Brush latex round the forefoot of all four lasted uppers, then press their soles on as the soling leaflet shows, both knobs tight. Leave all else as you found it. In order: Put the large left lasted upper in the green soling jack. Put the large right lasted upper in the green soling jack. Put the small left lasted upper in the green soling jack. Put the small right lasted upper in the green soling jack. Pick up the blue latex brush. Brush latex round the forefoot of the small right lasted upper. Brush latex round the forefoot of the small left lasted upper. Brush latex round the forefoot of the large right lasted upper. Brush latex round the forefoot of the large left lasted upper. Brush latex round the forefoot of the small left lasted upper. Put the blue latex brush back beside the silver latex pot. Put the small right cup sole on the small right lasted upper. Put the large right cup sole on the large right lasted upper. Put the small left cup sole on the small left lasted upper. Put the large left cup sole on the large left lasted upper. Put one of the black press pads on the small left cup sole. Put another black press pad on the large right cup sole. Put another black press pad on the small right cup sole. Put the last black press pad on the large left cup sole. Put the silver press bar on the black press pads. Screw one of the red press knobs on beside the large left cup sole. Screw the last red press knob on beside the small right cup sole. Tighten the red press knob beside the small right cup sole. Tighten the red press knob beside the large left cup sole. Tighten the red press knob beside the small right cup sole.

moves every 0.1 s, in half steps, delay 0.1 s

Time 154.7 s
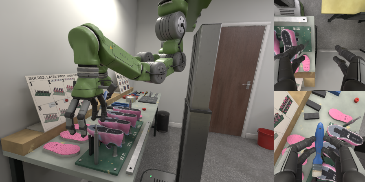C511 R454551443498588547598493516017t518484646i518517646m482512646r482482645e514490463 L466550342500600500475500403084t518550646i518450646m482449646r482550646e521508392

R502498501
hold
hold
R510502535497512501500 L487502532t500505500i500495500m500496500r500505500
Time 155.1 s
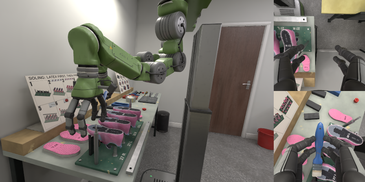C511 R453551442499588547598493516017t518484646i518517646m482512646r482482645e514490463 L466550342500600500475500403084t518550646i518450646m482449646r482550646e521508392

R516506573495526502500 L469506563
R520512612490540501500 L452510595500502500500
R522514633487546502500 L442514612
R526522643487550502500 L437524621500502500500
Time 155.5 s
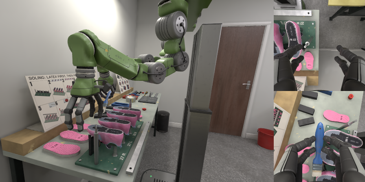C511 R457553462508591540600495492017t518484646i518517646m482512646r482482645e518494477 L457552358500600500474500403093t518555646i518446646m482446646r482554646e520509398

R526530643489550503500 L437534618
R527538641489552503500 L436546615502502501500
R526540638490552506500 L438552612
R526538638492550507500 L440556611501502503500
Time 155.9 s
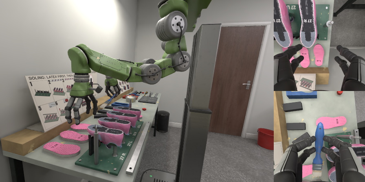C511 R462561490517595527591496458017t518484646i518517646m482512646r482482645e525500495 L443561382501600500473500404093t518555646i518446646m482446646r482555646e516512403

R527538641492550507500e533534564 L440556611e484510516
R527540641491550509500 L443552606501502503500
R530540640492550510500 L448546597
R528538639494550510500 L458534575
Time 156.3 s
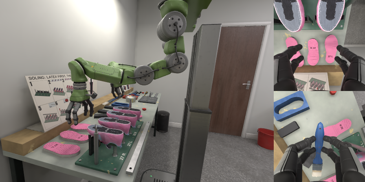C511 R467569518519597514570496429017t518484646i518517646m482512646r482482645e532506507 L431572403501600499472500404093t518555646i518446646m482446646r482555646e508513409

R528538639496550511500 L474526552
R529540637498550512500 L488512525
R529538637498548512500 L498504508
R527538636499548513500
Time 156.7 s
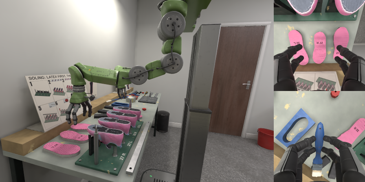C511 R472577546515599504541497409017t518484646i518517646m482512646r482482645e535510517 L427576411500600500472500404093t518555646i518446646m482446646r482555646e505513411

R527538636501550514500
R527538636502550513500
R525538635502548513500 L500498500500502500500
R525536628504546514500
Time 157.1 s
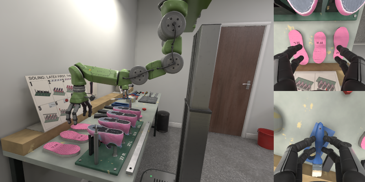C511 R477586575507600499507498400017t518484646i518517646m482512646r482482645e534512529 L427576410500600500472500404093t518555646i518446646m482446646r482555646e505513411

R524532614505540512500
R516530582504530509500
R510528551503518506500
R504516521503508504500
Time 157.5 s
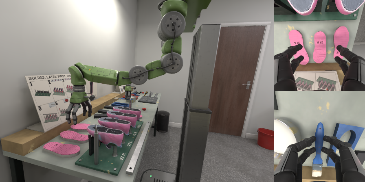C511 R481593593501600499484499401017t518484646i518517646m482512646r482482645e533512540 L427576411500600500471500404093t518555646i518446646m482446646r482555646e505513411

R500502504503502502500
hold
hold
hold
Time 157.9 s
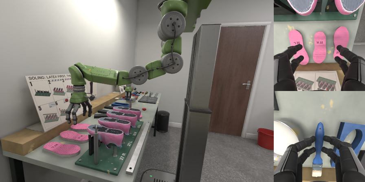C511 R481594594500600500483500401017t518484646i518517646m482512646r482482645e533513540 L427576410500600500471500404093t518555646i518446646m482446646r482555646e505513411

hold
hold
R500498496
hold
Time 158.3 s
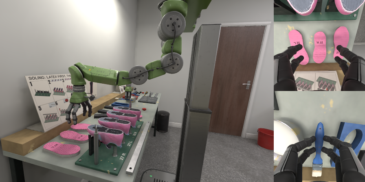C511 R481594594500600500483500401017t518484646i518517646m482512646r482482645e533513540 L427576411500600500471500404093t518555646i518446646m482446646r482555646e505513411

hold
R501498498
hold
R501512498t501528485m500462475r500535482 L503514499
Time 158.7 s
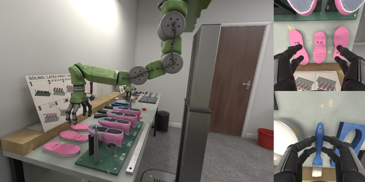C511 R480594593500600500483500401017t518484646i518517646m482512646r482482645e533513539 L427576411500600500471500404093t518555646i518446646m482446646r482555646e505513411

R503538499 L502538497
R503544499 L502544497
R501524498e495502504 L499524497e497520501
hold
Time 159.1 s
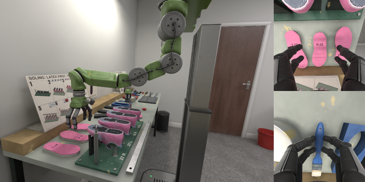C511 R480600594500600500483500401017t519484646i518517646m482512646r482482646e532514541 L427583410500600500471500404093t518555646i518446646m482446646r482555646e504516410

R504498497 L503498499
R503496499
R503506499t499524488i500466481m500467480r500530486 L503518499500498500500t500491500i500507500m500506500r500494500
R501524498t499521490i500469484m500471484r500526489 L499556497
